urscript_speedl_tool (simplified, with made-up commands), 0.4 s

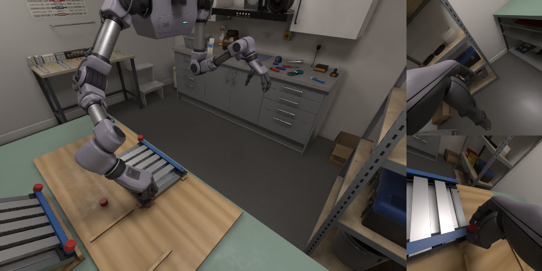R -195 566 425, -2 100 0, 100 2 8, 21, tips 15 29 124, 22 65 126, 5 65 125, -11 40 65, -27 38 59. L 295 421 1024, 0 100 0, -75 0 66, 96, tips 15 12 123, 26 -105 124, 5 -106 125, -16 -106 122, -40 -102 103. Base. Camera 634, 1 60 80, 100 -2 0

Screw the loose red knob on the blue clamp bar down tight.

right: speedl(in_tool([0.003, 0.003, -0.001, -0.01, 0.01, 1.75]), a=5)
right: rq_move(246)
right: set_thumb([0.000, 0.020, -0.008])
right: set_index([0.000, -0.009, -0.002])
right: set_middle([0.000, -0.010, -0.004])
right: set_ring([0.000, 0.000, -0.011])
right: set_little([0.000, 0.000, -0.008])
left: speedl(in_tool([0.000, 0.000, 0.000, 0.00, 0.00, 0.00]), a=5)
left: rq_move(0)
left: set_thumb([0.000, 0.000, 0.000])
left: set_index([0.000, 0.000, 0.000])
left: set_middle([0.000, 0.000, 0.000])
left: set_ring([0.000, 0.000, 0.000])
left: set_little([0.000, 0.000, 0.000])
set_base([0.000, 0.000, 0.000])
